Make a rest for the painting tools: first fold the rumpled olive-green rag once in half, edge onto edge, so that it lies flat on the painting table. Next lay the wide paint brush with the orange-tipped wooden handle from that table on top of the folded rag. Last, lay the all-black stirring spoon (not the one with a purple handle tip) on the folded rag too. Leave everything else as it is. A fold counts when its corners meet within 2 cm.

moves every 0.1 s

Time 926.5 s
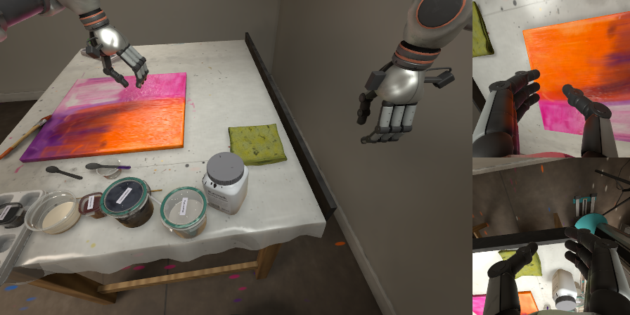C548 R575575343500600500509500400044t500468645i523530646m500530646r477530646e637523288 L420578400521598498402521505040t500529646i523470648m500471648r477470648e395529319

Lt500543500i500436488m500460500r500440491
Lt500537498i500447484m500463497r500447484
Li500468484r500465482
Lt500512497i500484489r500482488
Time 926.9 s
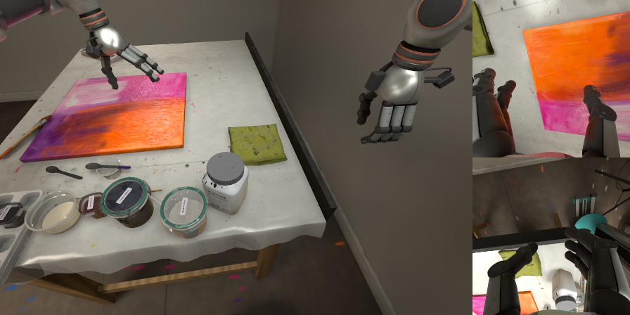C548 R575575343500600500509500400044t500468645i523530646m500530646r477530646e637523288 L420578400521598498402521506121t500569647i523407636m500430648r477407637e395529319

Lt500507498i500491493r500491492
Lt500505498i500495496r500495496
L500501500t500497499m500505500
L500502500t500490499m500511499
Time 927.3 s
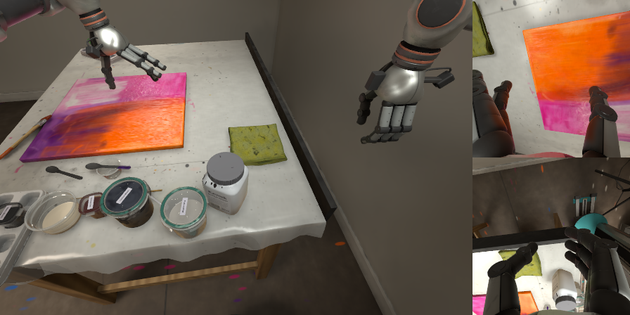C548 R575575343500600500509500400044t500468645i523530646m500530646r477530646e637523288 L420578400521598498402521506126t500574646i523397629m500428647r477397629e395529319

Lt500489499m500511499
Lt500490499m500510499
Lt500492500m500511500
Lt500493500m500512500
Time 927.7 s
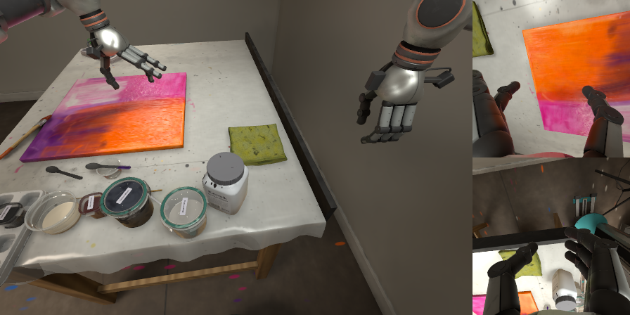C548 R575575343500600500509500400044t500468645i523530646m500530646r477530646e637523288 L420578400521598498402521506101t500561645i523397629m500442646r477397629e394529319

Lt500494500m500512500
Lt500494499m500512497
Lt500493499m500512492
Lt500492500m500513487
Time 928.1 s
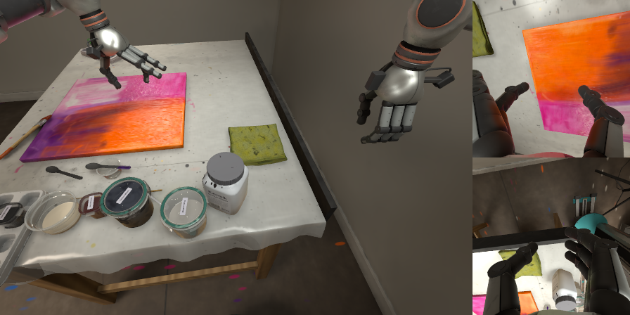C548 R575575343500600500509500400044t500468645i523530646m500530646r477530646e637523288 L420578400521598498402521506078t500554645i523397629m500458644r477397629e394529319

Lt500491500m500512487
Lt500491496m500511491
Lt500490493m500505496 B499504500
Lt500491490 B498510499
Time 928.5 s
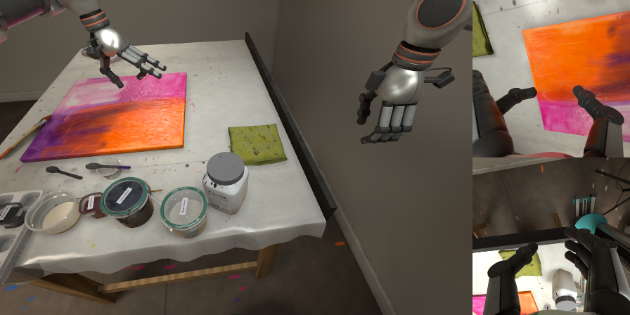C549 R575575343500600500509500400044t500468645i523530646m500530646r477530646e637523288 L419578400521598498402521506054t500544642i523397629m500472631r477397629e394529319

Lt500490487m500503500 B497519497
Lt500489490 B496527496
Lt500491493m500503500 B495534495
Lt500496500 B493540494
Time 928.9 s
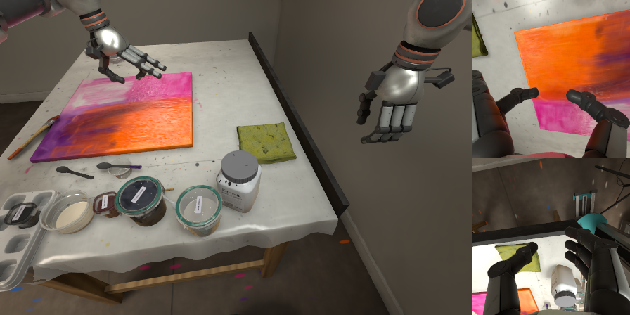C548 R575575343500600500509500400044t500468645i523530646m500530646r477530646e637523288 L420578400521598498402521506039t500531629i523397629m500474631r477397629e394529319

Lt500503504i500502502m500505499r500502502 B491547493
Lt500502500i500500499m500501500r500501500 B491553492
Lt500496499 B490557491
Lt500494497i500501500m500501499 B488561491
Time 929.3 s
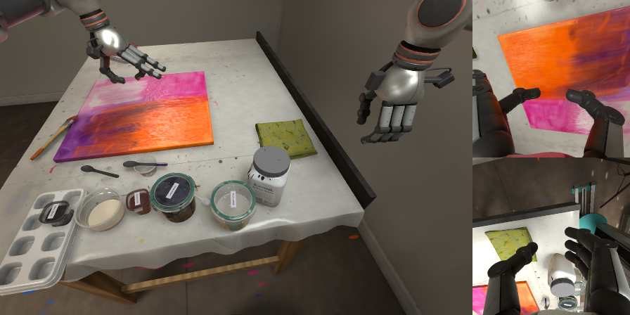C548 R575575343500600500509500400044t500468645i523530646m500530646r477530646e637523288 L420578400521598498402521506037t500531630i523400631m500476630r477400632e394529319

Lt500496499i500496496m500499500r500496496 B487564491
Li500496496r500496496 B487567490
Li500496496r500496496 B486568490
Li500496496 B485568490
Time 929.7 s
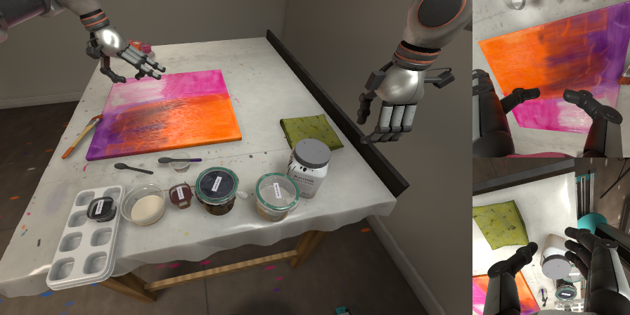C548 R575575343500600500509500400044t500468645i523530646m500530646r477530646e637523288 L420578400521598498402521506033t500527629i523401633m500476630r477402633e394529319

Li500496496 B485567490
Li500496496 B484566490
Lr500493494 B484564491
B485561491
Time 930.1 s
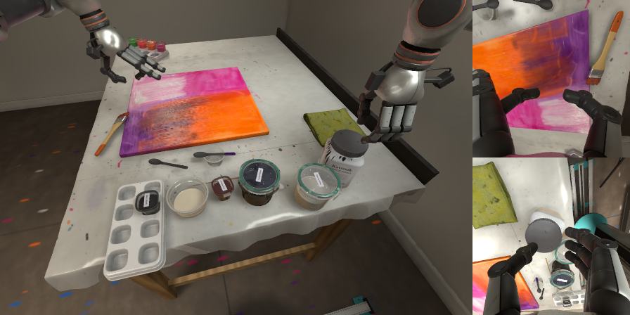C548 R575575343500600500509500400044t500468645i523530646m500530646r477530646e638523288 L420578400521598498402521506033t500527629i523402633m500476630r477401633e394529319

Lr500496496 B486556491
Li500496496 B486551492
L502500501 B487546493
Lr500497497 B489540494
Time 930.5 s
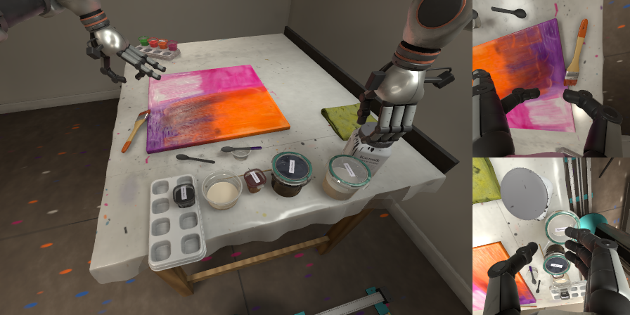C548 R575575343500600500509500400044t500468645i523530646m500530646r477530646e638523288 L420579400521598498402521506033t500527629i523402633m500476630r477401632e395529319

Lr500496496 B491533495
Li500494494r500496496 B492526497
B494518498
Li500496496 B497511498
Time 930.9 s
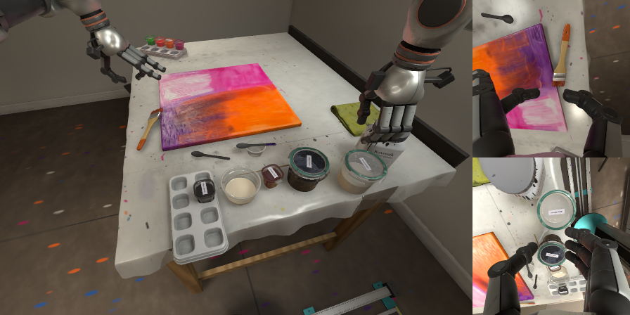C548 R575575343500600500509500400044t500468645i523530646m500530646r477530646e638523288 L420579400521598498402521506033t500527629i523401633m500476630r477401633e395529319

Li500496496
Lr500496496
Li500496496
hold
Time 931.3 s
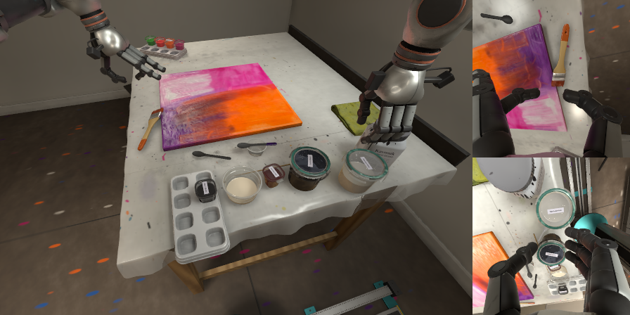C549 R575575343500600500509500400044t500468645i523530646m500530646r477530646e637522288 L420579400521598498402521506033t500527629i523402633m500476630r477402633e394529319

Lr500496496
hold
Li500496496
Lr500496496
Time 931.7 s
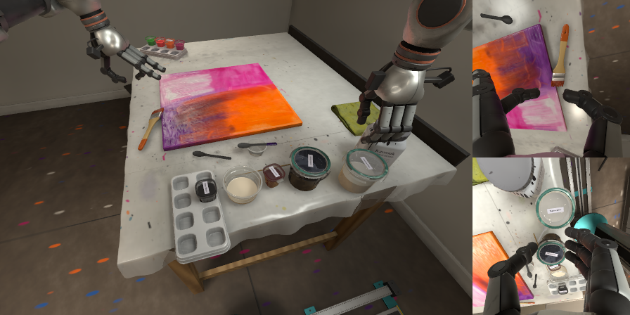C548 R575575343500600500509500400044t500468645i523530646m500530646r477530646e638523288 L420579400521598498402521506033t500527629i523402633m500476630r477402633e395529319

hold
Li500494494
L500503500
L500512500r500496496
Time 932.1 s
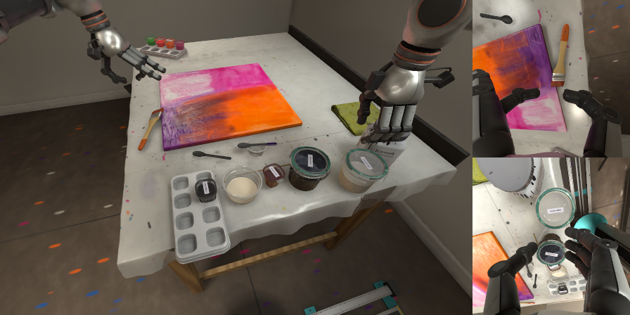C548 R575575343500600500509500400044t500468645i523530646m500530646r477530646e637523288 L420580400521598498402521506033t500527629i523401632m500476630r477402633e395529319

L501523501i500496496
L501537501
L502546501
L502549501
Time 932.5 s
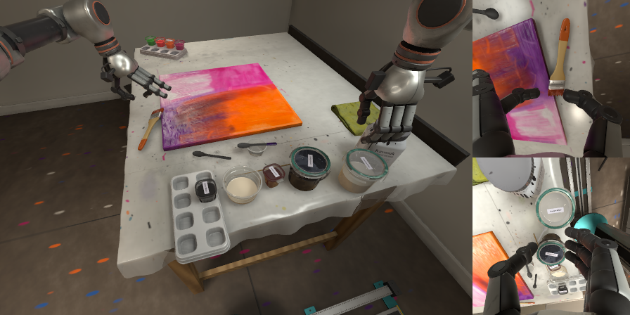C548 R575575343500600500509500400044t500468645i523530646m500530646r477530646e637523288 L421597400521598498402521506033t500527629i523401633m500476630r477402633e393536319

L501545500r500496496
L501533500501500500500i500496496
L501520500
L500510500
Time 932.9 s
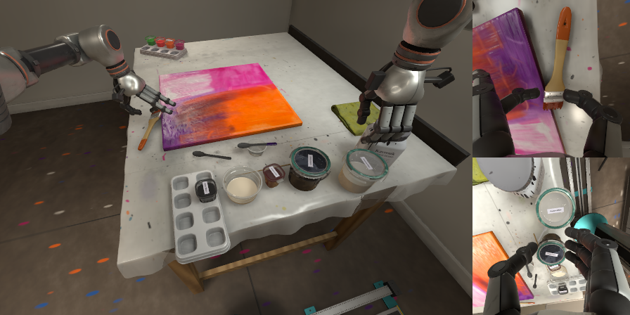C548 R575575343500600500509500400044t500468645i523530646m500530646r477530646e637523288 L421610400521598499402521506033t500527629i523402633m500476630r477403634e392543320

Li500496496r500496496
hold
hold
L501508499500501500500
L501517497i500496496r500496497
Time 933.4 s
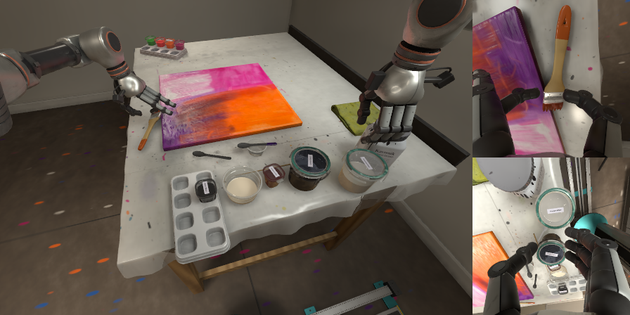C548 R575575343500600500509500400044t500468645i523530646m500530646r477530646e637523288 L421611400521598499402521506033t500527629i523402633m500476630r477403634e392544320

L501523497500501501500
L501524498500502501500
L501520499r500496496
L500516499i500496496
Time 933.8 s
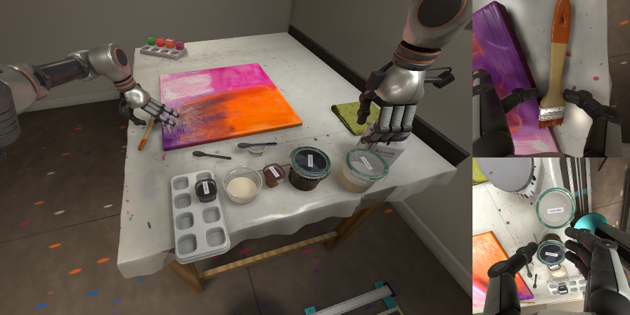C548 R575575343500600500509500400044t500468645i523530646m500530646r477530646e637523288 L421621399520598498402520508033t500527629i523402633m500476630r477400632e392549320

L500511500r500496497
L500508500r500498498
L500504500r500496496
Li500496496r500498498
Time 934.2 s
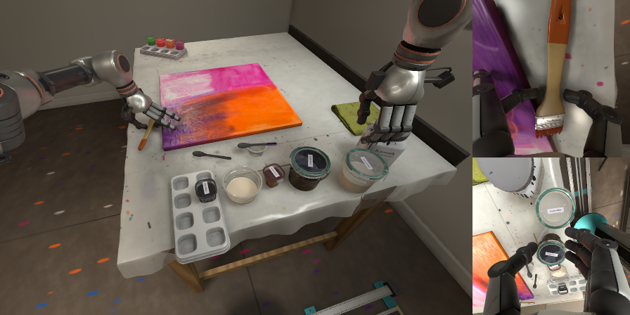C548 R575575343500600500509500400044t500468645i523530646m500530646r477530646e637523288 L421625399520598498402520508033t500527629i523402634m500476630r477399630e393551320

hold
Lt500497500i500495495m500502500
Lt500495500m500505500
hold
Lt500496500m500505500
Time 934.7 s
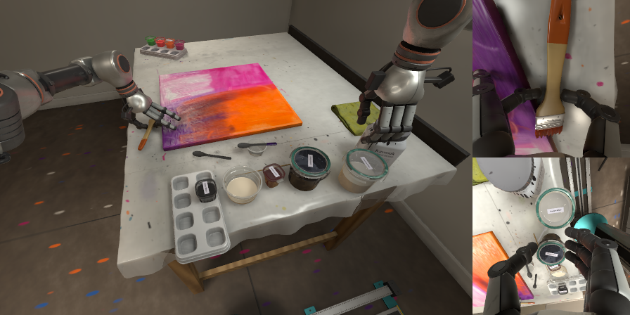C548 R575575343500600500509500400044t500468645i523530646m500530646r477530646e637523288 L421624399520598498402520508026t500523629i523402633m500479630r477397629e393551320

Lt500497500m500505500
Lt500497500
Lt500497499m500505500
Lt500501499m500500501
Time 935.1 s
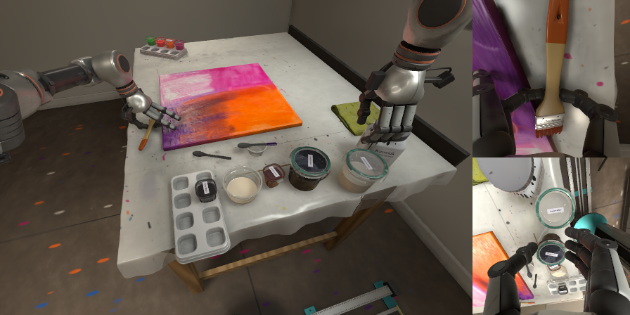C548 R575575343500600500509500400044t500468645i523530646m500530646r477530646e637523288 L421624399520598498402520508019t500521629i523402633m500483631r477397629e393551320

Lt500499498i500496497m500503498r500502502
Lt500497498i500499499m500507496r500506505
Lt500494497i500503502m500510494
Lt500495498i500507505m500508496r500506505
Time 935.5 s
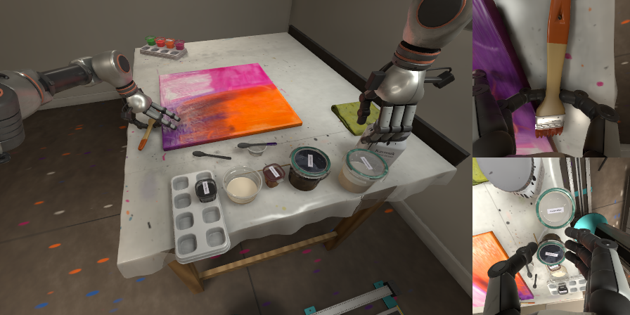C548 R575575343500600500509500400044t500468645i523530646m500530646r477530646e637523288 L421624399520598498402520508017t500521628i523402633m500485629r477401632e393551320

Lt500493498i500506505m500509497r500506505
Li500507505r500506505
Li500507504m500509496r500507505
Li500506504m500510495r500507504
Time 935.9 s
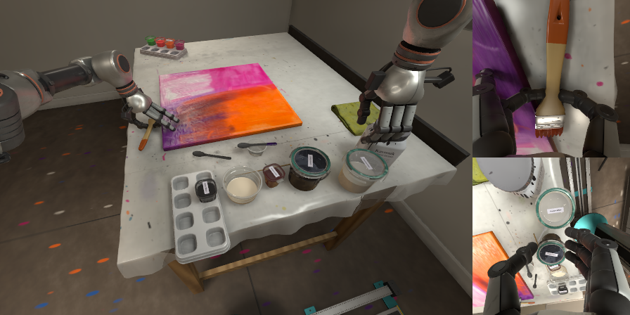C548 R575575343500600500509500400044t500468645i523530646m500530646r477530646e637523288 L421624399520598498402520508016t500519628i523409638m500485630r477408638e393551320

L500496500i500507504r500504503
L499492500i500507504r500506503
L500490500r500506503
L500488500i500505502r500503502
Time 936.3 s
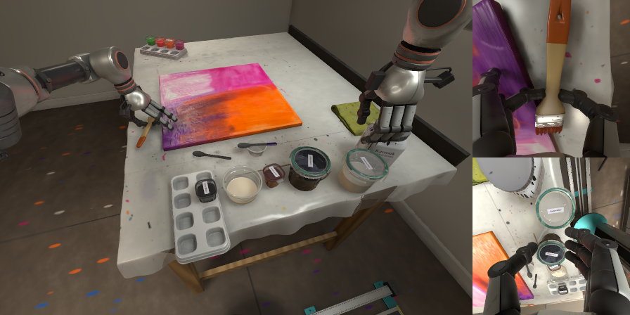C548 R575575343500600500509500400044t500468645i523530646m500530646r477530646e638523288 L421621399520598498402520508016t500519629i523416642m500485630r477415642e392549320

L500481500i500505502r500504502
L500473500
L501465500i500503502r500502501
L503460499i500502501r500502501
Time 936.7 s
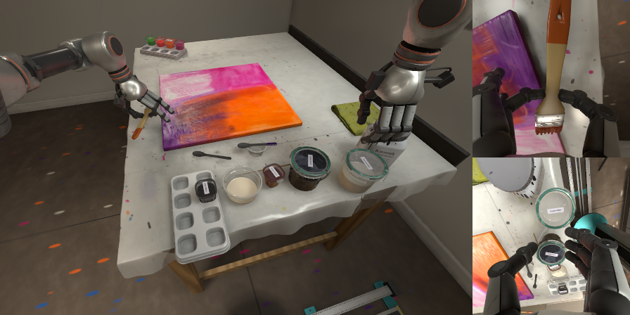C549 R575575343500600500509500400044t500468645i523530646m500530646r477530646e637523288 L421610399520598498402520508016t500519629i523421644m500485630r477419644e391544319

L509462498500503500500
L514467498500507500500e507480500
L516475498501516501500
L517482498501525501500
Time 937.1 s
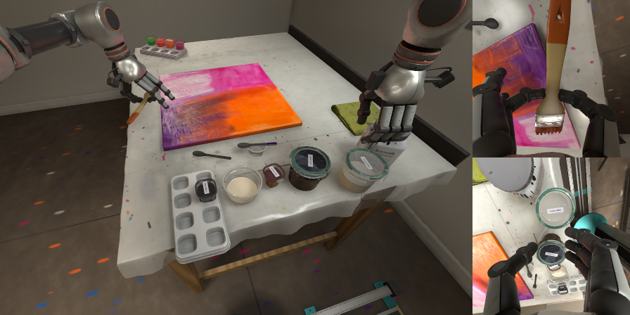C548 R575575343500600500509500400044t500468645i523530646m500530646r477530646e637522288 L426596398519598497404519521016t500519629i523422645m500485630r477419644e394535320

L522485498501529501500
L525486497501530502500
L527487496501531502500
L528487495501530502500
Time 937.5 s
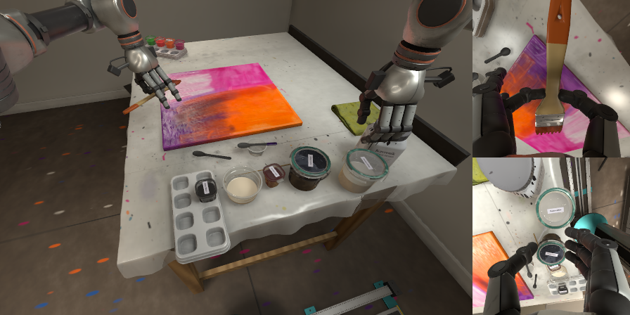C548 R575575343500600500509500400044t500468645i523530646m500530646r477530646e637522288 L437589397514599491423517562016t500519629i523422645m500485630r477420644e402533323

L529487495501530502500
L528487496502530502500
L528488496502530501500
L528489496501530501500
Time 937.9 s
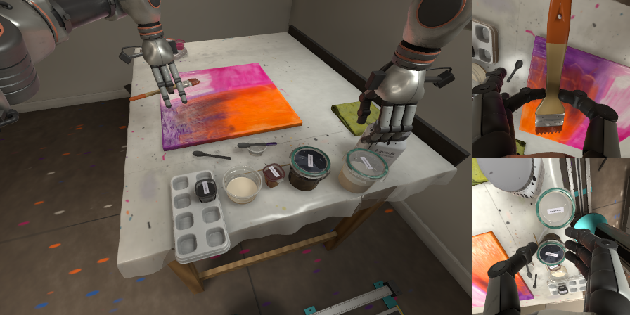C548 R575575343500600500509500400044t500468645i523530646m500530646r477530646e637522288 L449584395507599489459513590016t500519629i523422645m500485630r477420644e412529325

L528491496501530501500
L529492495501530501500
L528493495501530501500
L528495496500530500500
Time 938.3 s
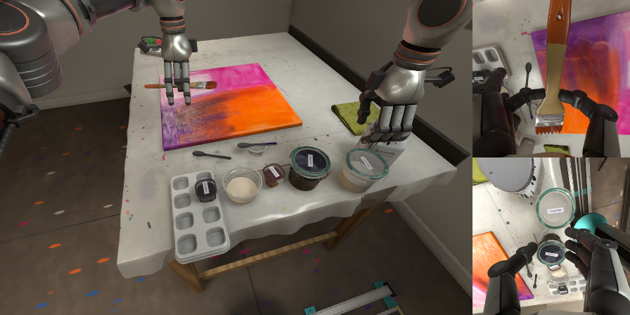C548 R575575343500600500509500400044t500468645i523530646m500530646r477530646e637522288 L461580393500599489504511599016t500519629i523422645m500485630r477420644e422527327

L528496495500530500500
L528498495501530500500
L528498496501530500500
L528498495500530500500
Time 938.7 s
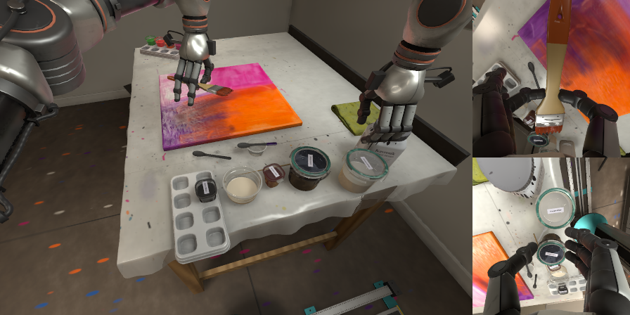C548 R575575343500600500509500400044t500468645i523530646m500530646r477530646e637522288 L474579391495599490548511587016t500519629i523422645m500485630r477420644e431526327

L528498495500530500500
L527498496501529499500
L525498496501527499500
L522498496500524500500
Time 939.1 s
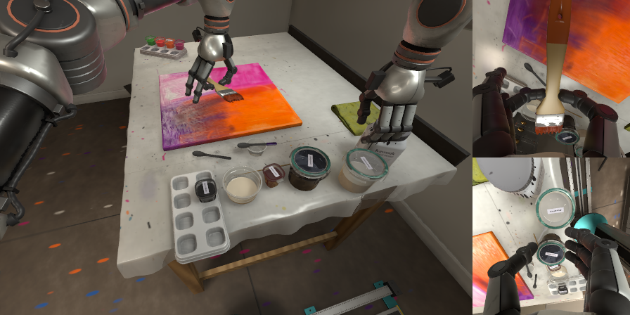C548 R575575343500600500509500400044t500468645i523530646m500530646r477530646e637522288 L486578389492599494581510558016t500519629i523422645m500485630r477420644e439526327

L515498497500517500500t500495498m500511494r500501500
L510499498500510500500
L505500499500505500500
Lr500502501
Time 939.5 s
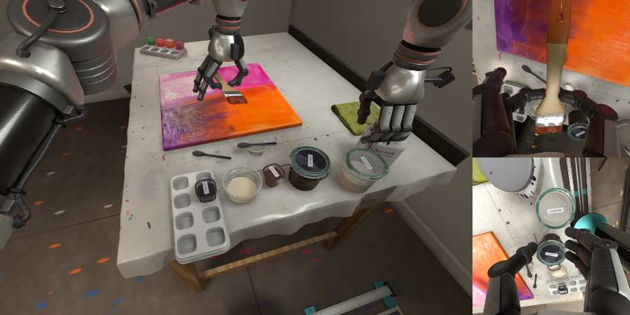C548 R575575343500600500509500400044t500468645i523530646m500530646r477530646e637522288 L490578388490599496590511542016t500519629i523422645m500486630r477421645e443526327

hold
hold
B501498499
B502492498
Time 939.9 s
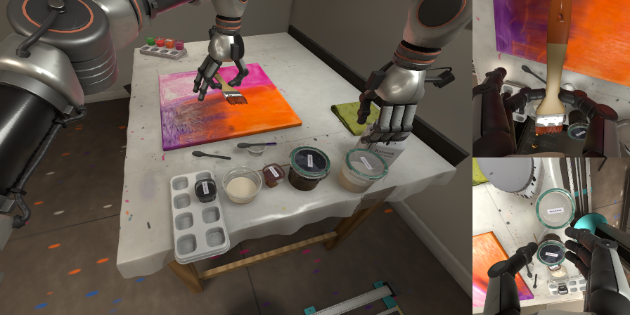C548 R575575343500600500509500400044t500468645i523530646m500530646r477530646e637522288 L491578388491599496590510542016t500519629i523422645m500486630r477423646e443526327

B505483496
B508474493
B510466490
B513459488
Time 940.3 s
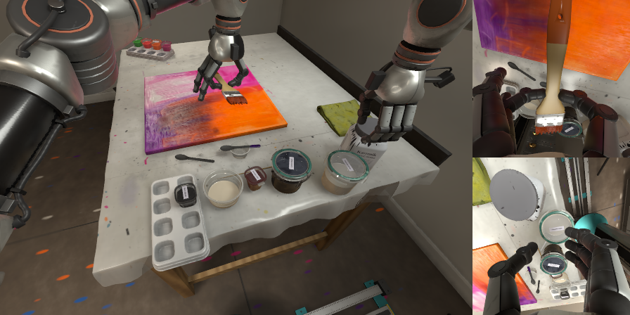C548 R575575343500600500509500400044t500468645i523530646m500530646r477530646e635522288 L491578388491599496590510542016t500519629i523422645m500486630r477423646e441526326

B516453487
B518447485
B519443484
B522440483
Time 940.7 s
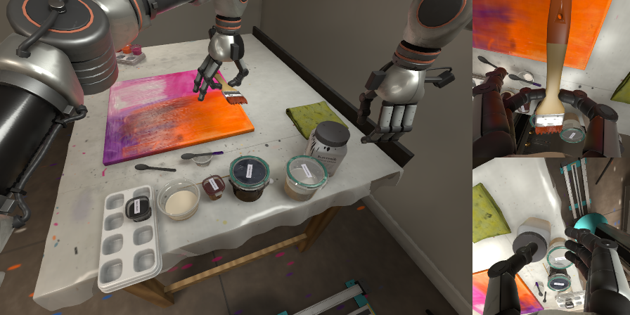C548 R575575343500600500509500400044t500468645i523530646m500530646r477530646e634522288 L491578388491599496590510542016t500519629i523422645m500486630r477423646e439526325

B524438482
B524436481
B525437482
B527439482
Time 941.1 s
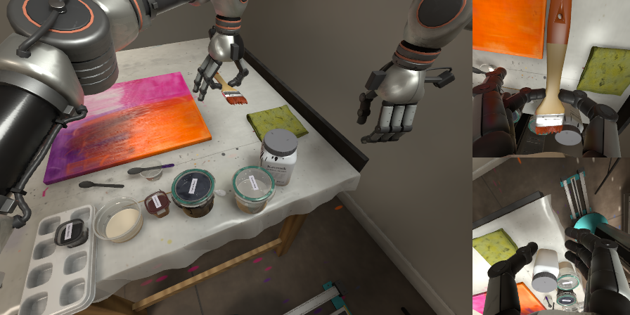C548 R575575343500600500509500400044t500468645i523530646m500530646r477530646e633523288 L490578388490599496590511542016t500519629i523422645m500486630r477423646e439526325

B526442483
B524445484
B523450485
B522456487
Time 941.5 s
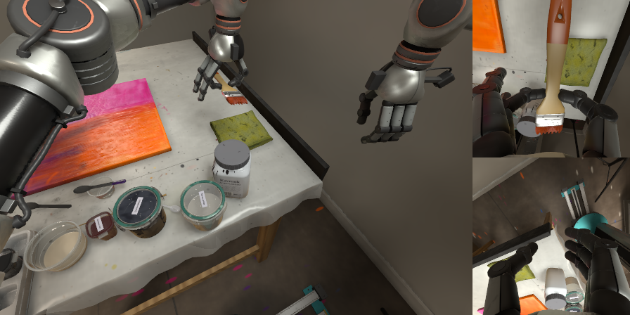C548 R575575343500600500509500400044t500468645i523530646m500530646r477530646e634523288 L490578388490599496590511542016t500519629i523422645m500486630r477423646e440526325

B519463489
B516469491
B512477492
B508485495
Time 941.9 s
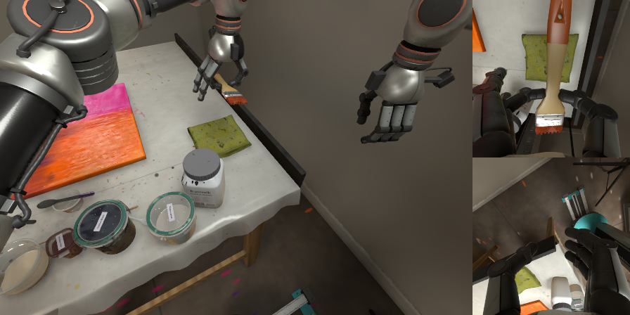C549 R575575343500600500509500400044t500468645i523530646m500530646r477530646e636522288 L490578388490599495590511542016t500519629i523422645m500486630r477423646e442526326

B504493498
hold
hold
hold
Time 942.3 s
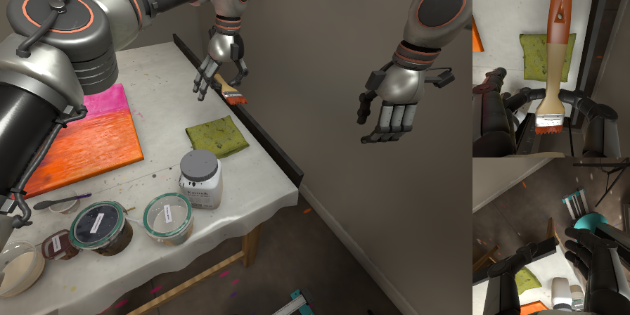C548 R575575343500600500509500400044t500468645i523530646m500530646r477530646e638523288 L491578388491599496590510542016t500519629i523422645m500486630r477423646e444526327

hold
hold
Lt500495499m500511493
hold
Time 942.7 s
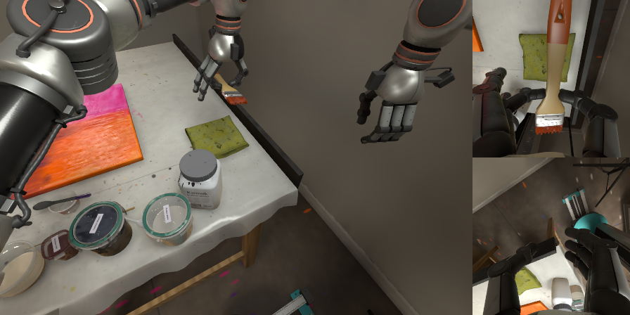C549 R575575343500600500509500400044t500468645i523530646m500530646r477530646e637522288 L490578388490599496590511542016t500520629i523422645m500486630r477423646e443526327

hold
hold
L500508500
L500518500
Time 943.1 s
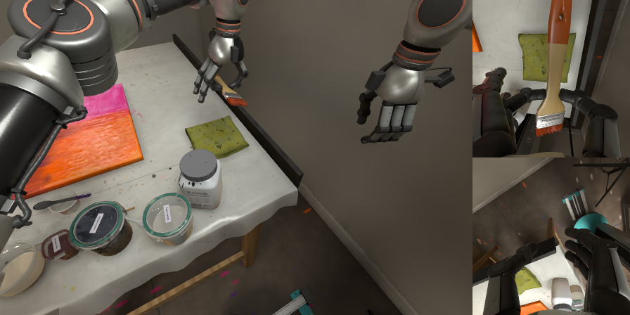C548 R575575343500600500509500400044t500468645i523530646m500530646r477530646e637522288 L490580388490599496590511542016t500521630i523422645m500486629r477423646e443526327

L499530500
L498540500
L497546500
L498547500t500493496m500509495
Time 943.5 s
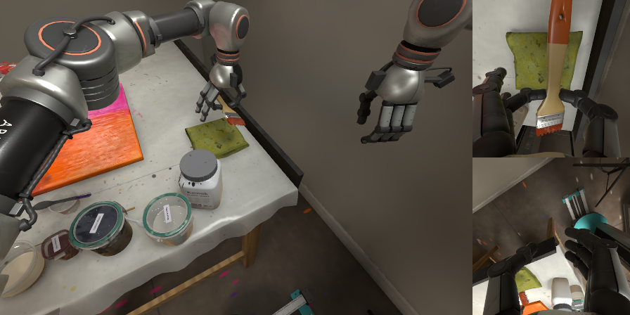C548 R575575343500600500509500400044t500468645i523530646m500530646r477530646e637522288 L490598388490599495590511542016t500521630i523422645m500486629r477423646e440534329

L499545500
L499541500
L499536500
L500532500
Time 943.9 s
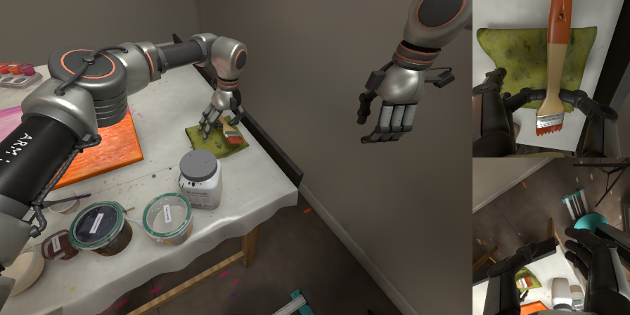C548 R575575343500600500509500400044t500468645i523530646m500530646r477530646e637522288 L489616388490599495590511542016t500520630i523422645m500486629r477423646e440544330

L500524500
L500515500
L500510500
L500509500t500495497m500507497
